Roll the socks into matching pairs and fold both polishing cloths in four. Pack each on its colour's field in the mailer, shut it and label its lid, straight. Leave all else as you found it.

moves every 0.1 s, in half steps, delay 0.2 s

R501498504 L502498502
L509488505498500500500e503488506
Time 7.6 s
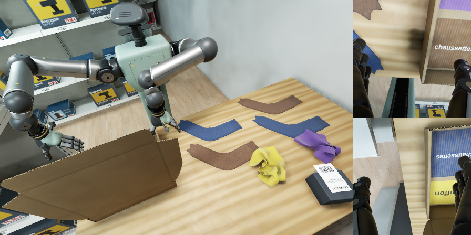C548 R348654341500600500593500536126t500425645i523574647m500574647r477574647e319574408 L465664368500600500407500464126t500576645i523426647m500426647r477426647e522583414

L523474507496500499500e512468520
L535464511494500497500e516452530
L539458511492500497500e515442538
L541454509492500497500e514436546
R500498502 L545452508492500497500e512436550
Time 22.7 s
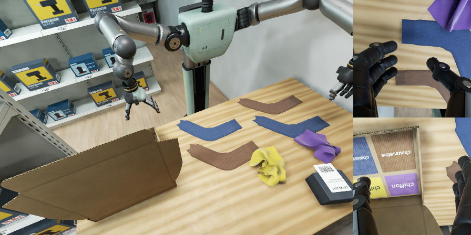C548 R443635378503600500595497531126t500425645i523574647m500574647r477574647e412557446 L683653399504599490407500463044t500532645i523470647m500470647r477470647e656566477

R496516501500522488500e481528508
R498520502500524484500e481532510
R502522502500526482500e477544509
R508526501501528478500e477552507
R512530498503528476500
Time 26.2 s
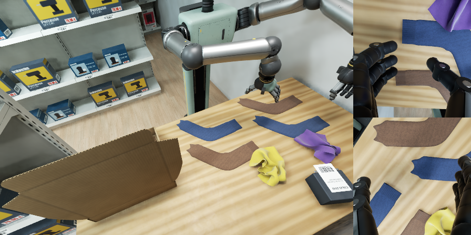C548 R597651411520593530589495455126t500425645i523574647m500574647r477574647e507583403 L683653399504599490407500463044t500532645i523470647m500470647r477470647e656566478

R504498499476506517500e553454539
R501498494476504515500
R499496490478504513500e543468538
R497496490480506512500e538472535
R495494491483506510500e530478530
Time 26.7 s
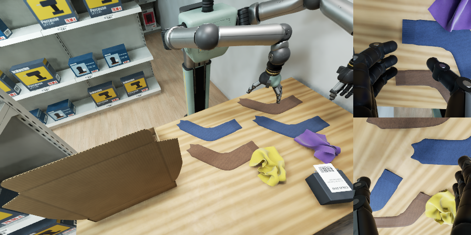C548 R599652409503600506587501451126t500425645i523574647m500574647r477574647e524568414 L683653399504599490407500463044t500532645i523470647m500470647r477470647e656566477

R495494491485504508500e527486526
R497494494489502505500e521490521
R497496496492502503500
hold
hold
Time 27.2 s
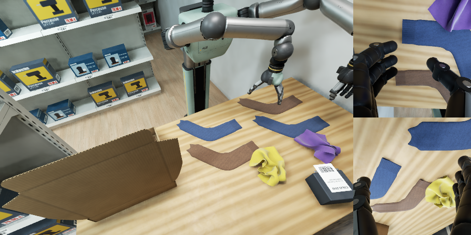C548 R598651407496600494585500448126t500425645i523574647m500574647r477574647e529563420 L683653399504599490407500463044t500532645i523470647m500470647r477470647e656566477

hold
hold
hold
R496496503
R494496503
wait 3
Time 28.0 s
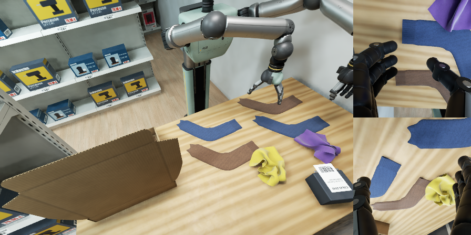C548 R598650407496600493585500447126t500425645i523574647m500574647r477574647e529563420 L683653399504599490407500463044t500532645i523470647m500470647r477470647e656566477

R502512502t500503500i500497500m500497500r500497500e511500508 L498510502
R504526501t500506502i500497501m500497501r500497501e515500512 L496522499502500500500
R506532501502502498500t500501500i500499500m500499500r500499500e517504510 L498530498
R506536501t500502500i500498500m500498500r500498500e515510506 L499532494502500500500
R506538501502502498500t500505499i500494499m500494499r500494499e514520502 L497536496504500501500
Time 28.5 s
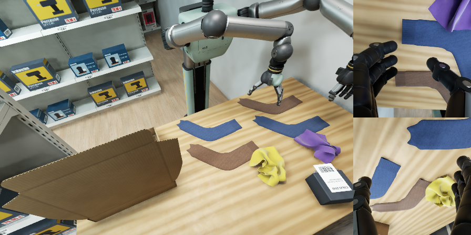C548 R599654406496600493585500447126t500428646i523571647m500571647r477571647e530562422 L683656399504600491407500463044t500532645i523470647m500470647r477470647e655569476

R506540503t500509499i500491499m500491499r500491499 L496536497
R508544503502502498500t500510499i500490499m500490499r500490499 L498540498502500502500
R510544503503502496500t500509500i500490500m500490500r500490500 L500542498502500502500e492548471
R508546501t500507500i500489500m500489500r500489500 L500546498504500501500
R508544499502502498500t500506500i500488500m500488500r500488500 L498544498504500501500
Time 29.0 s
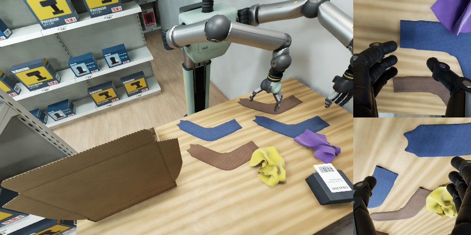C548 R601664407496600495584501445109t500436645i523562646m500562646r477562646e533567421 L683666398503600493407500463044t500532645i523470647m500470647r477470647e654574472

R508544501t500506499i500488500m500488500r500488500 L496540497
R508544501503502496500t500507499i500489500m500489500r500489500 L496540497502500500500
R508544501t500508499i500489500m500489500r500489500 L496538497502500500500
R506542499t500509500i500494500m500494500r500494500e514544502 L496536497502500500500
R506538501502502498500t500509500i500495500m500495500r500495500e516546504 L496534497502500500500
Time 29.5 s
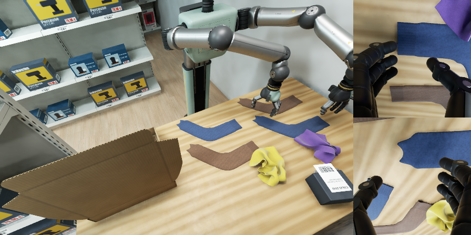C548 R605679406498600498583500444081t500446645i523544646m500544646r477544646e537579421 L683680396501600497407500464044t500532645i523470647m500470647r477470647e651586465

R506536501t500510500i500495500m500495500r500495500 L496532499504500503500
R506532501t500510500i500495500m500495500r500495500 L496530499
R504528503500500498500t500510500i500495500m500495500r500495500 L498524502
R500520502t500511500i500495500m500495500r500495500 L497516504
R497514504t500505500i500495500m500495500r500495500 L497512504
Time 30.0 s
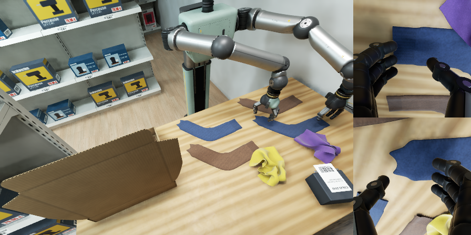C548 R607689406499600500582501443061t500458645i523536646m500536646r477536646e540588421 L684690395500600500407500464044t500532645i523470647m500470647r477470647e646594460

R498512502t500505500 L497512504
R496516501t500505500 L497516504
R496518501t500513497i500494499m500494499r500494499e504530503 L496518503
R497518504t500502500i500499500m500499500r500499500 L496518503
R496518503 L495516505
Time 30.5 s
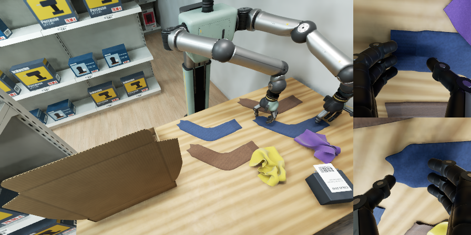C548 R608694406499600500582500443047t500467645i523531647m500531647r477531647e540592421 L684694395500600499407500464044t500532645i523470647m500470647r477470647e645598459

R498516502 L495516507
R498514502 L495514505
R496512503 L496510503
R496506501 L496506503
hold
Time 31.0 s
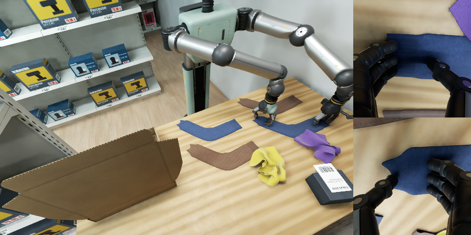C548 R608699406500600500582500443044t500469645i523530646m500530646r477530646e541596422 L684699395500600499407500464044t500532645i523470647m500470647r477470647e644601458

hold
Rt500503500i500497500m500497500r500497500 Lt500497500i500503500m500503500r500503500
Rt500509498i500496499m500496499r500496499 Lt500491498i500505499m500505499r500505499
Rt500518494i500491498m500491498r500491498 Lt500481495i500510498m500510498r500510498
Rt500524492i500488498m500488498r500488498 Lt500475492i500513497m500513497r500513497
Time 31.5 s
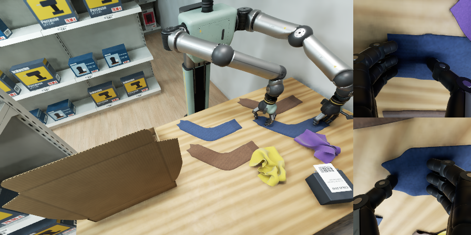C548 R608699406500600499582499443042t500469645i523529646m500529646r477529646e541596422 L684699395501600499407500463043t500531645i523471647m500471647r477471646e644602458

Rt500524491i500486497m500486497r500486497 L494504503t500476491i500514497m500514497r500514497
Rt500516494i500489498m500489498r500489498 Lt500484494i500511498m500511498r500511498
Rt500511496i500490498m500490498r500490498 Lt500491497i500509499m500509499r500509499
Rt500503501i500495500m500494500r500494500 Lt500499502i500504500m500504500r500504500
Rt500501502i500497501 Li500502501m500502501r500502501
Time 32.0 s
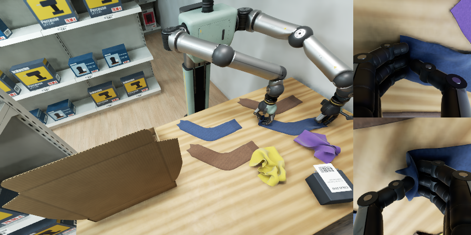C548 R608700406500600500582500443000t500496636i523513643m500514643r477513643e541596422 L684700395500600499407500464000t500504636i523488643m500488643r477488643e644602458

Rt500499503m500496500 Lt500503504m500501501r500500502
Rt500506498i500495499m500492498r500495499 Lt500496500i500504500m500505500r500504500
Rt500506498i500495499m500491498 Li500505499
Rt500511495i500492498m500488497r500493498 Lt500488494i500508497m500509497r500508497
Rt500512494m500487496r500494498 Lt500488494i500508498m500510497r500508498
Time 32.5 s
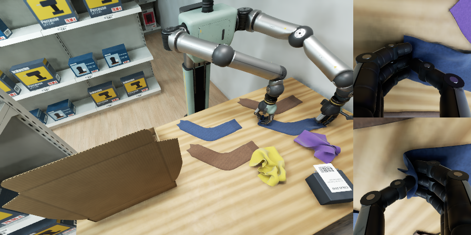C548 R608699406500600500582500443000t500497638i523508643m500513645r477507643e541596422 L684700395500600499407500464000t500504639i523492643m500490644r477492643e644602458

Rt500513494i500495499m500486496r500494499 Lt500488494i500507498m500510497r500508498
Rt500513493i500496499 Lm500511496
Rt500514492m500484495r500496499 Lt500490494i500504499m500513495r500504499
Ri500497499 Lt500489494m500514495
Rt500514492i500497499r500497499 Lm500515495r500502500
